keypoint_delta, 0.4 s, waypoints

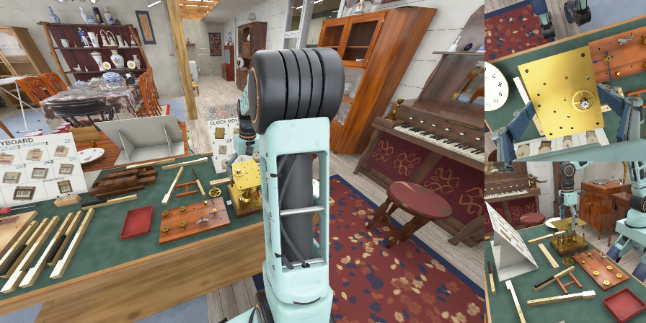R 20 448 534, 0 100 0, -95 0 -31, 129. Base. Camera 603, 0 58 81, 100 0 0

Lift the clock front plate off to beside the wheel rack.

R500485499488499495512499503 B500500500
